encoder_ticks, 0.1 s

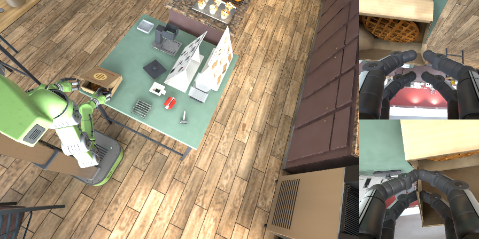R joints -40 -35 9 122 122 56 134, 430 -69 846, 88 8 -47, -3 99 11, 0, tips 18 -5 145, 18 5 145, -18 6 145, -18 -6 146. L joints -48 -49 25 137 114 97 113, 357 114 915, 75 6 -66, -13 99 -6, 8, tips 18 13 145, 18 -11 145, -18 -12 145, -18 12 145. Torso joints 689. Base. Camera -22 -723 2064, 38 7 -92, 43 -89 11
1590,1652,2146,3433,3431,2680,3569,0,18,-5,145,18,5,145,-18,6,145,-18,-6,146,1503,1494,2330,3605,3340,3149,3335,8,18,13,145,18,-11,145,-18,-12,145,-18,12,145,689,0,0,2048

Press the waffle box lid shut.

1592,1652,2146,3433,3434,2680,3567,0,18,18,131,18,-28,122,-18,-27,122,-18,29,122,1569,1532,2449,3563,3358,3321,3125,6,18,10,146,18,-9,146,-18,-9,145,-18,10,145,689,0,0,2048
